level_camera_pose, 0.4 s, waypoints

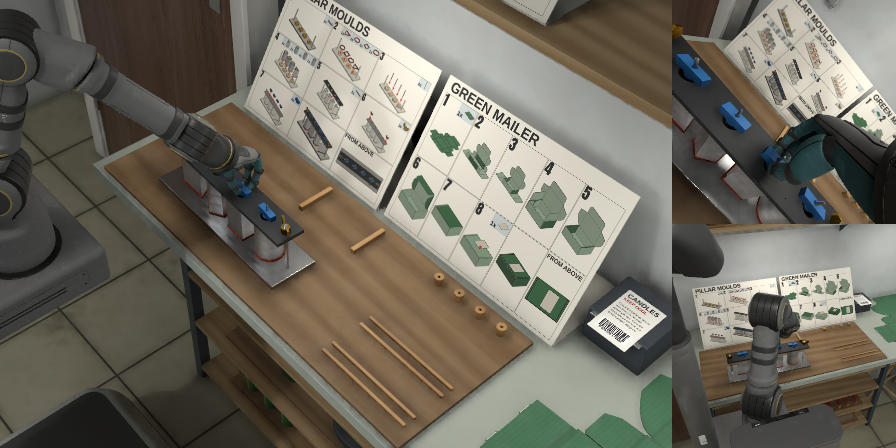R -155 1222 1302, -1 100 2, 72 -1 70, 8, tips 13 27 104, 20 48 106, 5 47 106. Base. Camera 1349, 1 71 70, 100 -1 0
R461805575499600502572499570008t500500500i500500500m500500500 B500500500

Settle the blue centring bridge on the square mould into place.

R461806575499600503571499571010t500499500i500501500m500501500
